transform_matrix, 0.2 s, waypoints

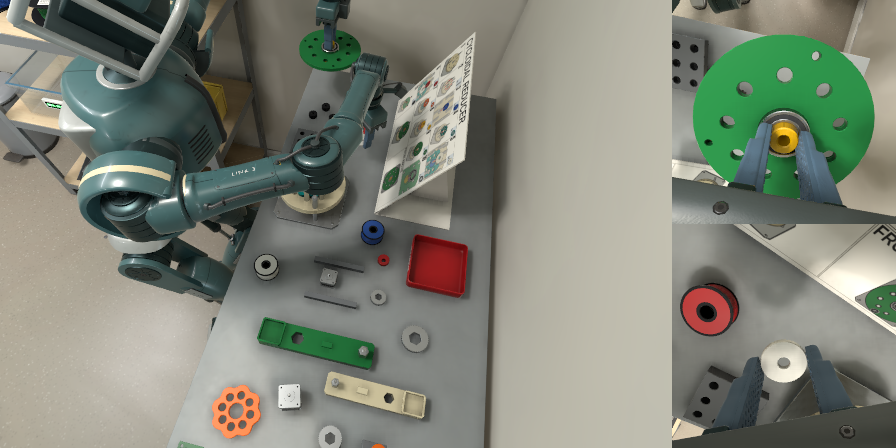R 483 96 91, -1 -1 -100, 46 -89 0, 39. L 416 333 205, 0 0 -100, 33 94 0, 23. Base. Camera 330 -622 883, 7 50 -86, 100 -8 3
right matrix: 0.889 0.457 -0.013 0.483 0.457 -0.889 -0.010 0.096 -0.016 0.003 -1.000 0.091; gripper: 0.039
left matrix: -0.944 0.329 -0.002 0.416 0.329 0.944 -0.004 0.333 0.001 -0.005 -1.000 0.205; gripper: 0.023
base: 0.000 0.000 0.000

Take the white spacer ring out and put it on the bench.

right matrix: 0.919 0.394 -0.006 0.490 0.394 -0.919 0.000 0.101 -0.005 -0.002 -1.000 0.046; gripper: 0.035
left matrix: -0.944 0.329 -0.002 0.416 0.329 0.944 -0.005 0.332 0.001 -0.005 -1.000 0.206; gripper: 0.014
